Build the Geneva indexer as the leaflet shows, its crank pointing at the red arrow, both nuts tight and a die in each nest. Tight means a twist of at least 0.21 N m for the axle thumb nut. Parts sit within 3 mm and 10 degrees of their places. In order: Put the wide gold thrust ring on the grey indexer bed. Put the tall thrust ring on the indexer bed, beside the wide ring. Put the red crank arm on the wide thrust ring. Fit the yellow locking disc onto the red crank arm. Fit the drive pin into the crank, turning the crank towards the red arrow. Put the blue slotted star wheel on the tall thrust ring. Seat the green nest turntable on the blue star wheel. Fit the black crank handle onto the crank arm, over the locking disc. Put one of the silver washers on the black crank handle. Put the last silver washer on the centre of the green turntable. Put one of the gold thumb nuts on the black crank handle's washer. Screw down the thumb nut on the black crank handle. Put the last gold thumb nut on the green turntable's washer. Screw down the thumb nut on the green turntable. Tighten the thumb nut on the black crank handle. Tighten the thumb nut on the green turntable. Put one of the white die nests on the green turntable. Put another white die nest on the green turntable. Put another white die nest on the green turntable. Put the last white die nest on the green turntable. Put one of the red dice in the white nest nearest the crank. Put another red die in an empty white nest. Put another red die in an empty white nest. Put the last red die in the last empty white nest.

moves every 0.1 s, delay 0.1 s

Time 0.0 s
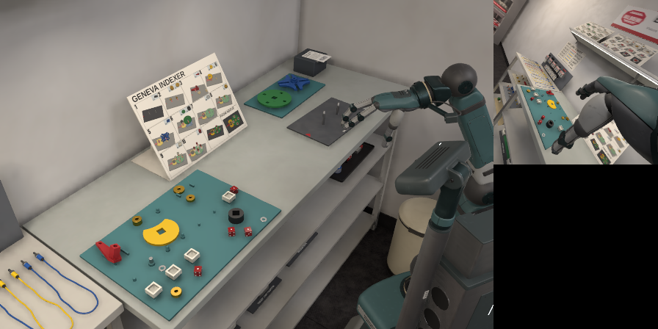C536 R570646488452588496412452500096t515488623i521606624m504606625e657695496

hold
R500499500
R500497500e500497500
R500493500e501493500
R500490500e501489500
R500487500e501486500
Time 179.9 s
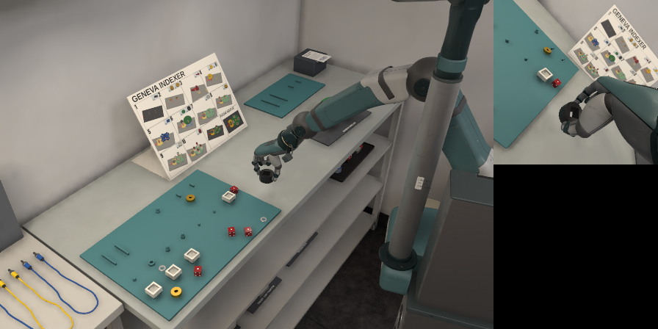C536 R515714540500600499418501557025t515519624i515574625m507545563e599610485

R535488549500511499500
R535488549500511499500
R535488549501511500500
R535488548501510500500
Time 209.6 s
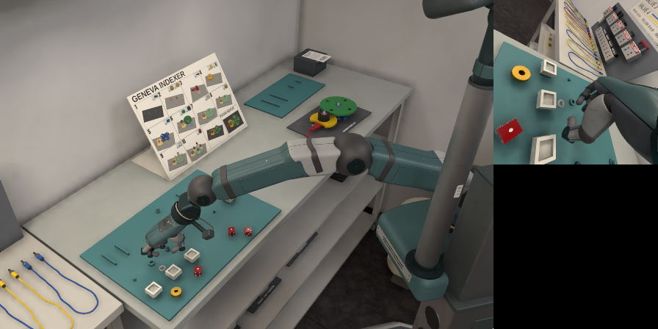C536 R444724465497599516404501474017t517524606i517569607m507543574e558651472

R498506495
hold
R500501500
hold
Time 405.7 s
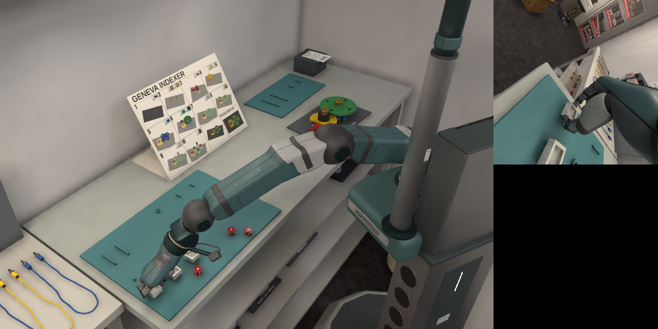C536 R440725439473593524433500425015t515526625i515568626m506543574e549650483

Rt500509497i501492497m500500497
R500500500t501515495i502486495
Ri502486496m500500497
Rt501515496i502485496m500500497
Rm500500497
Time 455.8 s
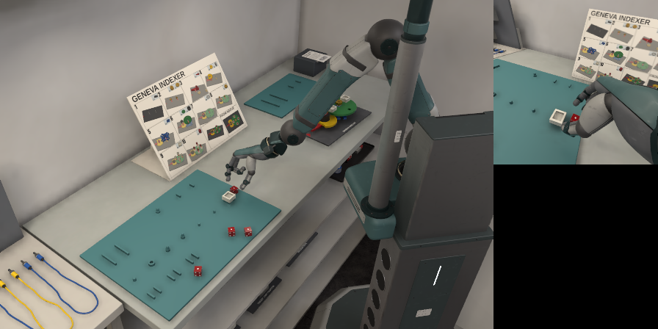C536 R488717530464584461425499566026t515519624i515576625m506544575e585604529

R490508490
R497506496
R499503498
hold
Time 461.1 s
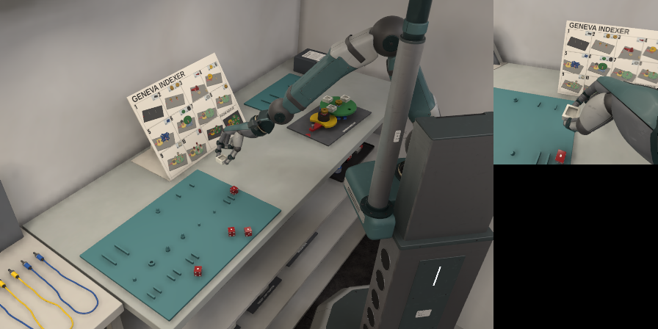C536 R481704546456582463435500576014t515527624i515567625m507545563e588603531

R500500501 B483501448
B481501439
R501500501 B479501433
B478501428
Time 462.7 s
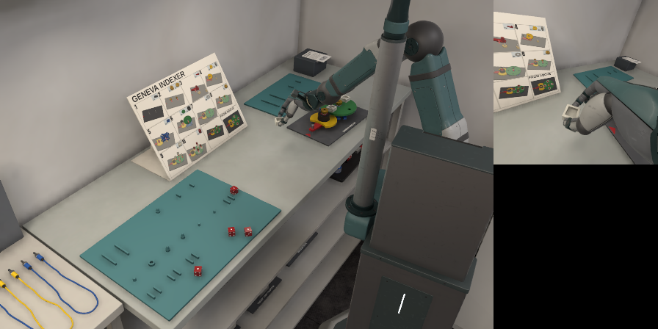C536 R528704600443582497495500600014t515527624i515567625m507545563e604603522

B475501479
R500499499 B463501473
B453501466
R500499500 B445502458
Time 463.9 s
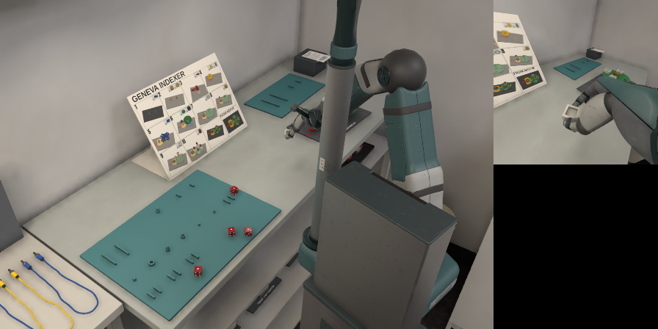C536 R535704578446582518530499595014t515527624i515567625m507545563e580603480

B472501479
B484501487
R500500500
hold
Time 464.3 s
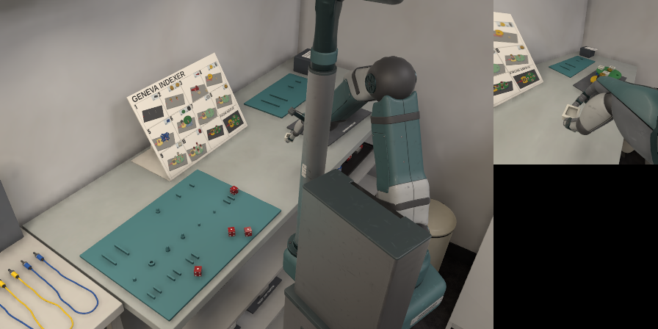C536 R535704573447582521536499593014t515527624i515567625m507545563e573603472

hold
hold
hold
hold
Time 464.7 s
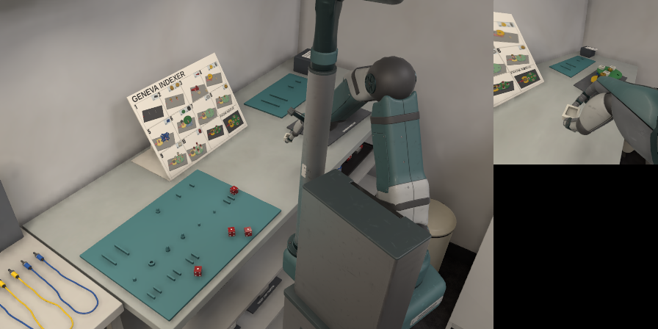C536 R534704573447582521536500593014t515527624i515567625m507545563e572603472

hold
hold
hold
R508500508500502500500 B500500500
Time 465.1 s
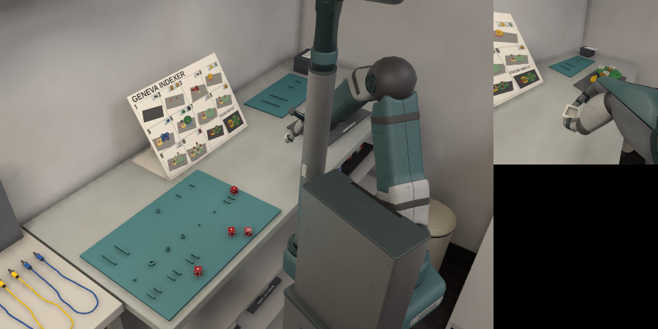C536 R535704573447582521536500593014t515527624i515567625m507545563e573603472

R517501518500504500500
R526502529500506500500
R532503535500507500500
R536503538500508500500
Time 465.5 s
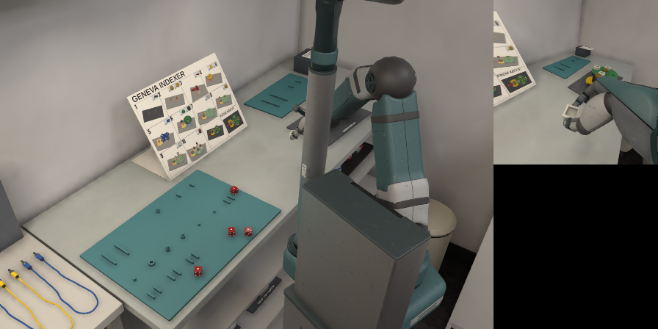C536 R541704580448582524541500591014t515527624i515567625m507545563e574605476

R537503538500508500500
R537503538500507500500
R538503538500507500500t500515496
R538502539500507500500
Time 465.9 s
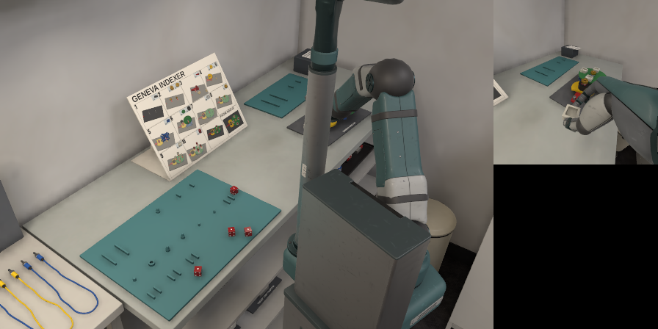C536 R555706596451582529551500586014t515527624i515567625m507545563e577611485

R538502539501506500500
R537503538501506500500
R538503538500506500500
R538502538500506500500
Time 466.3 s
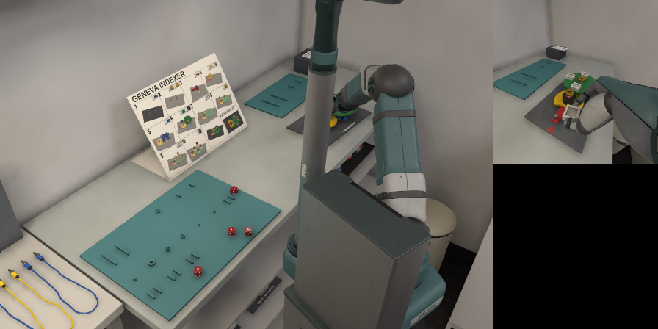C536 R570707613454582533559501581014t514527624i515567625m507545563e582619496

R537502538501505500500
R537503538501505500500
R537503538501505500500
R536504538501505500500
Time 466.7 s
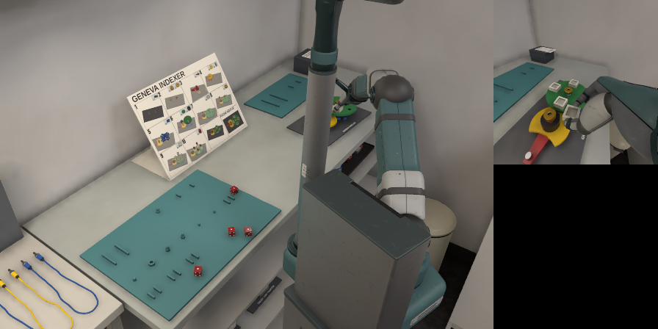C536 R585708629457583536565501576014t514527624i515567625m507545563e587631506

R534505535501504500500
R523509523501503500500
R511513510
R503511503
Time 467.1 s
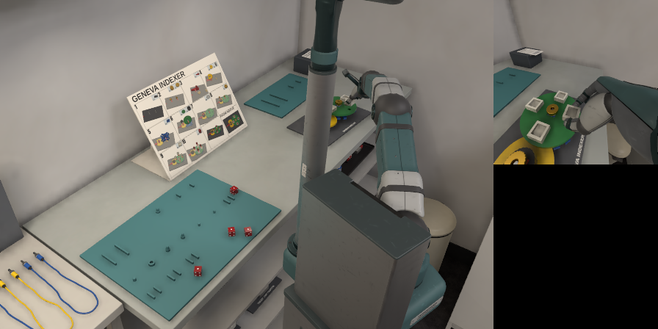C536 R598711643459583538569501572014t514527624i515567625m507545563e592648514

R501506501
R501503500
hold
hold
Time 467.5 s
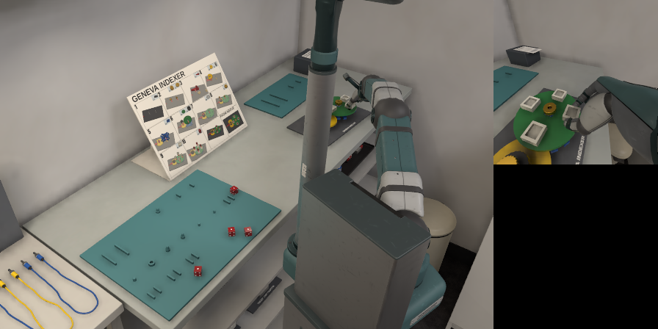C536 R599714644459582539570500572014t514527624i515567625m507545563e592651515

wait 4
R499500499
hold
Rt502515496
hold
hold
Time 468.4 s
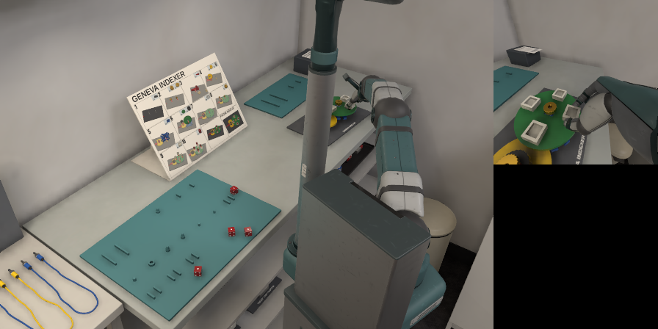C536 R599714644459582539570500572014t514527624i515567625m507545563e592651515

R499500500499501501500
R499502501498501502500
R500504501
R500504500
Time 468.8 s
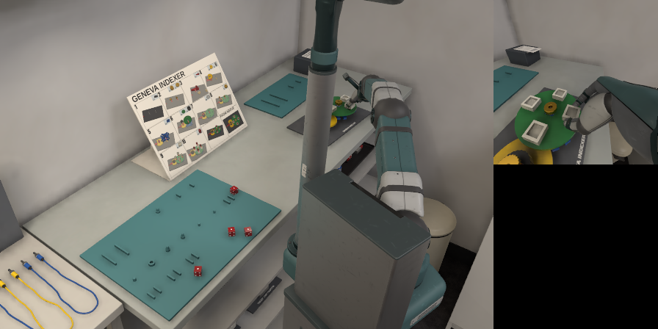C536 R599714644458582539570502571014t514527624i515567625m507545563e592652516

R500504499
R500504500
R500504500
hold
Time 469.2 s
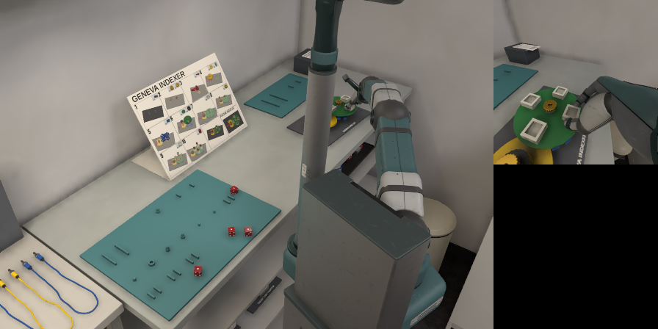C536 R599716644458582538570503571014t514527624i515567625m507545563e592653516

hold
hold
hold
hold
R500500499t502512497i502490498
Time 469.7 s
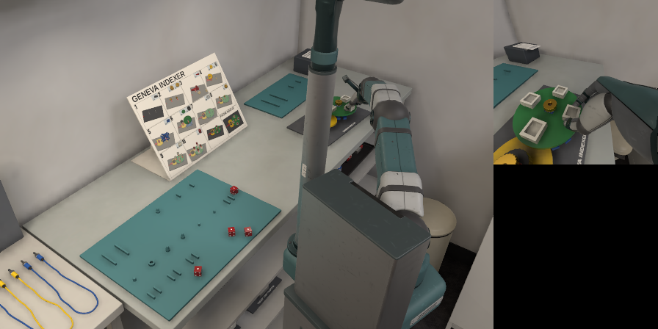C536 R599717644458582538570503571014t514527624i515567625m507545563e592653516

Rt501504499i501497499
Rt500499500i500501500
Rt500497500i500503500
hold
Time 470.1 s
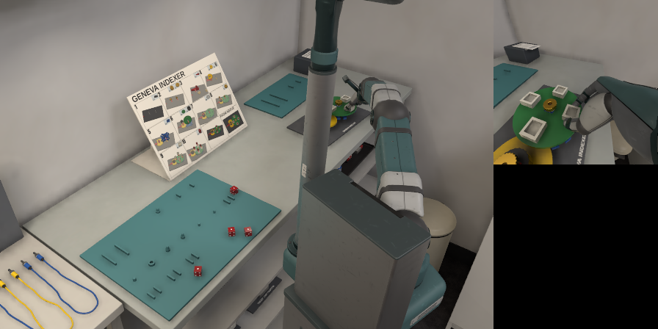C536 R599717644458582538570503571015t515527624i515569625m507545563e592653516

Rt500498500i500501500
Rt500498500m500499502
Rm500499506
hold
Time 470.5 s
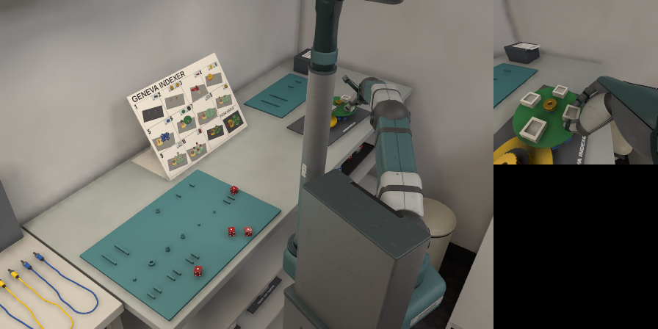C536 R599717644458582538570503571019t514524624i515570625m507545563e592653516

Rt501499500i500501500m500500506
Rm500500506
R500499500m500500502
R500493500m500500502
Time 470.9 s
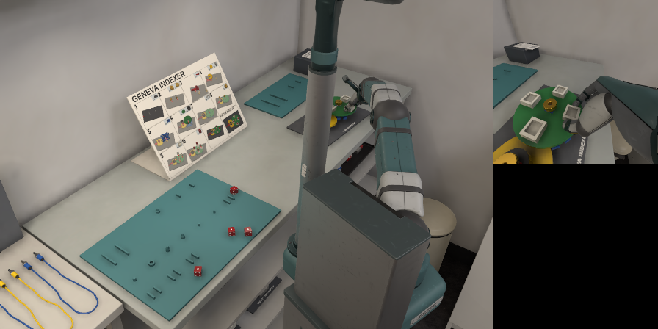C536 R599717644458582538570503571020t515523624i515571625m507544571e592653516

R500485499m500500502
R502475497500501500500
R504470495
R508477492500501500500
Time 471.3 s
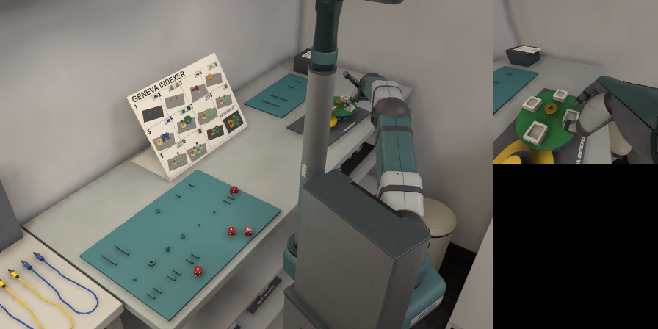C536 R599711643458582539570503571020t515523624i515572625m507543574e592650515

R510488489500502500500
R508496491
R505498495
R503499498
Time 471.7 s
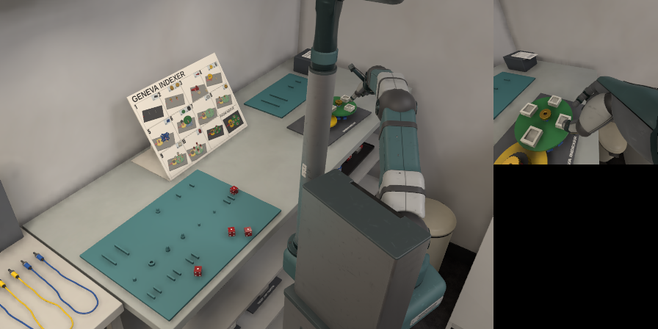C536 R602705640459582540572503569020t515523624i515572625m507544574e593642512

hold
hold
hold
hold
R493500490499497498500t500502500i500498500
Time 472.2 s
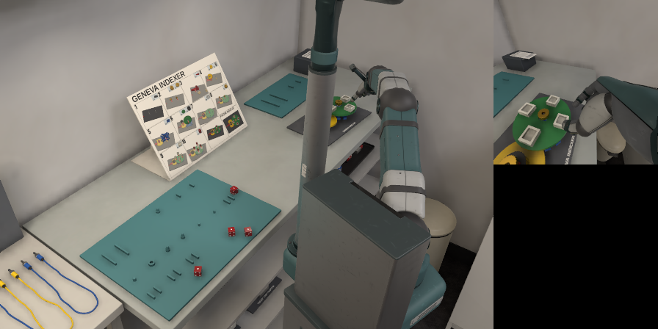C536 R603704639459582539572503569020t515523624i515572625m507544574e594642511

R484500479499493495500t500507499i501493499m500500498
R476498469498489492500t500502500i500497500m499500500
R471498462497487490500t501507499i501493499m500500498
R468499460497486490500t500497501i500503501m500500502
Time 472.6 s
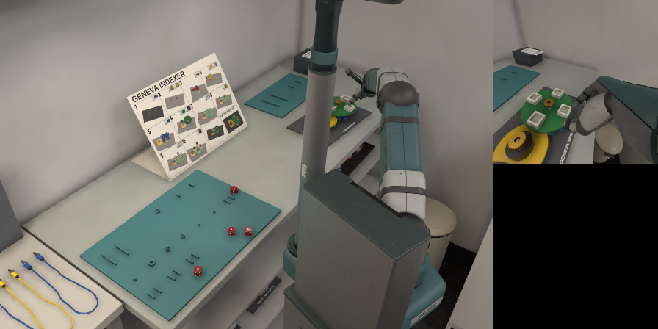C536 R597704632461585535566499575014t515527624i516567625m506543573e591633506

R467499459497485489500
R467499459497484489500
R468500460496485490500
R467500461497485490500
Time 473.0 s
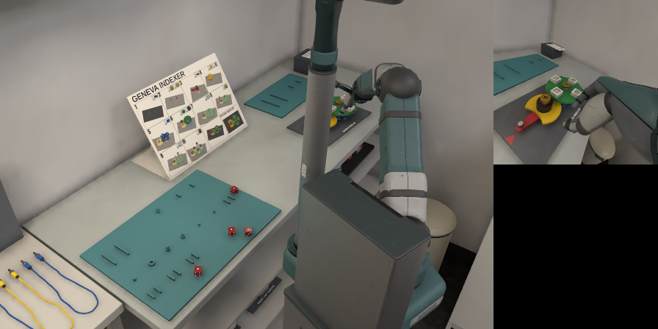C536 R585704614469592525548493588017t515525624i516570626m507543574e586619496

R468499462497484490500
R468499462497484490500
R469499462498484491500
R469500463498484491500
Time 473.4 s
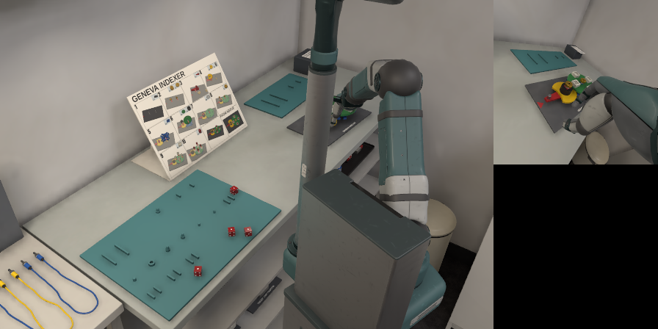C536 R572704597479596515525490596018t515524625i516570626m507543575e581611486

R469500463498484491500
R469500464499484491500
R470499464499484491500
R471499465499484491500
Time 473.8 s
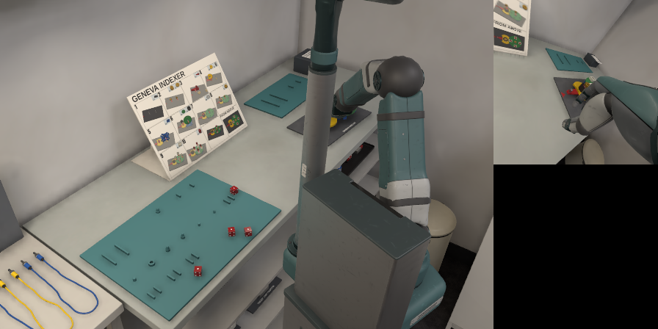C536 R560704582489599510501490599018t515524625i516570626m507543575e578605476

R471500466499484492500
R471500466500483492500
R472500466500483492500
R472500466500483492500
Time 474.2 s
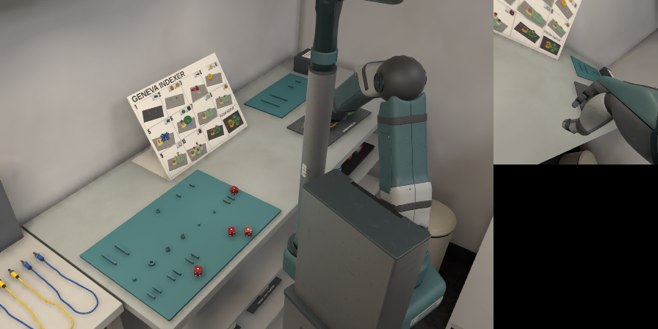C536 R550704567499600509476491597018t515524625i516570626m507543575e576601467

R473500466500484493500
R473500467500484493500
R474499468501484493500
R479500475501487495500
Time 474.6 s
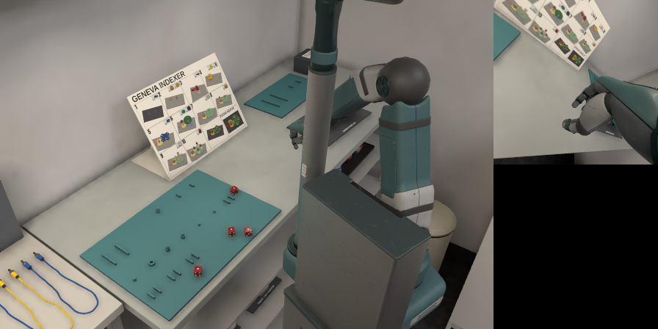C536 R539704553508599511453494588018t515524625i516570626m507543575e575598459

R484500482500490496500
R489500488500494497500
R493500492500496499500
R496500496
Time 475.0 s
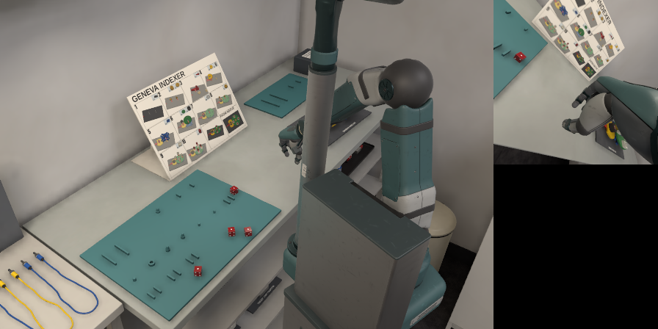C536 R533704545513598514439497579018t515524625i516570626m507543575e574597455

hold
hold
hold
B500500501
B502500507
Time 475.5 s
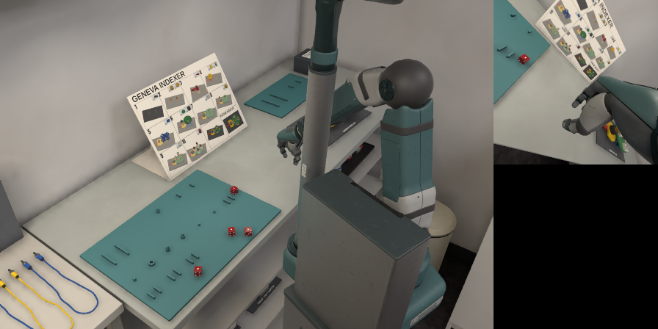C536 R532704544513598514438497579018t515524625i516570626m507543575e574597454

B505500518
B509500531
R500500500 B512500543
B515501553
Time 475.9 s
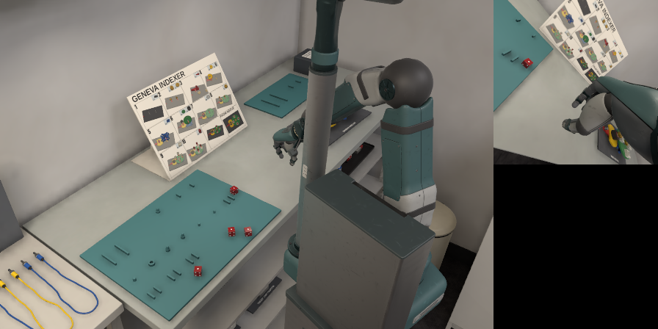C536 R528704543512598515435497576018t515524625i516570626m507543575e574597456

R499500499 B518501563
B520501569
B521501574
B522502579
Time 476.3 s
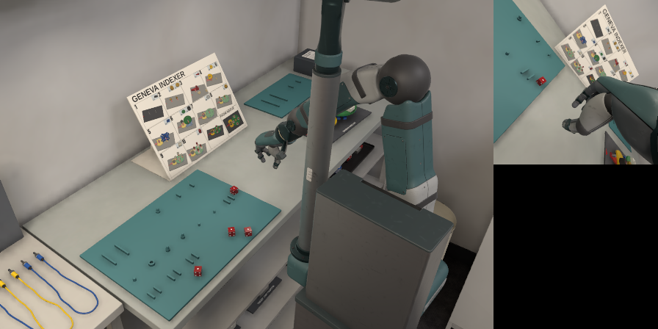C536 R513704539510598516422497563018t515524625i516570626m507543575e575597461

B522502580
B522502576
B521501571
B519501566
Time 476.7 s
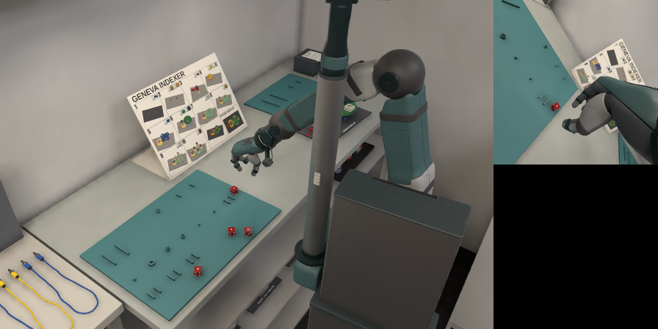C536 R496704528506598518410497543018t515524625i516570626m507543575e574597467

B517501560
B514501551
B511501539
R500500500 B507501527
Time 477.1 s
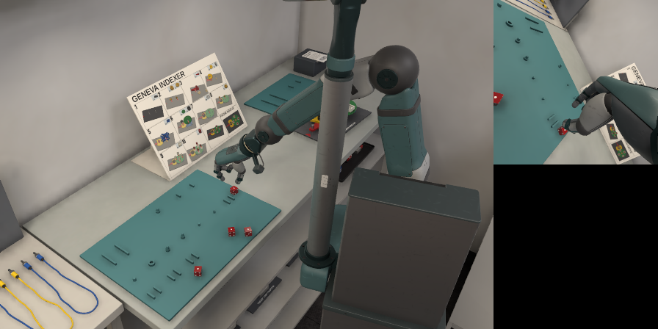C536 R485704518502598519404497526018t515524625i516570626m507543575e572597472

R500500500 B504500514
R501500501
hold
hold
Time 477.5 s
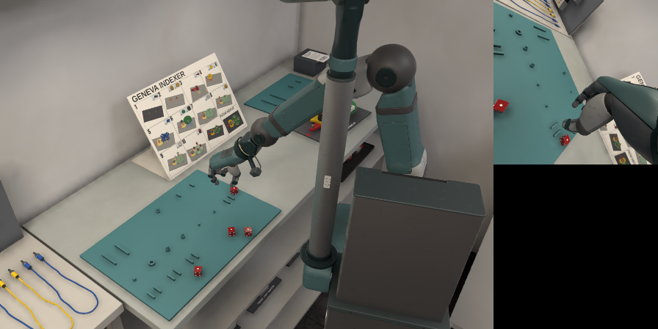C536 R482704515501598519402497521018t515524625i516570626m507543575e572597473

hold
R502505490501497500500
R504511479501494499500
R506516467502491499500
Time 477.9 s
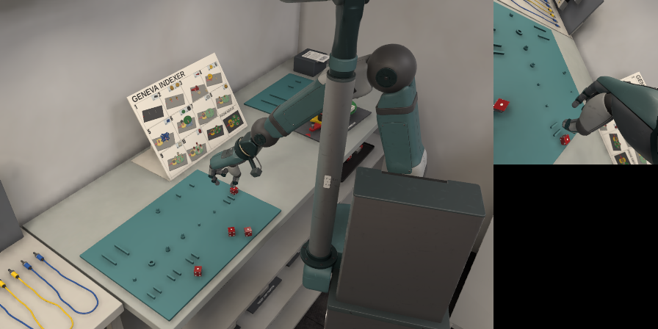C536 R483705514501598520402497520018t515524625i516570626m507543575e572597473

R507520459502488499500
R508522455502486498500
R508522456502487498500
R506520466501490499500
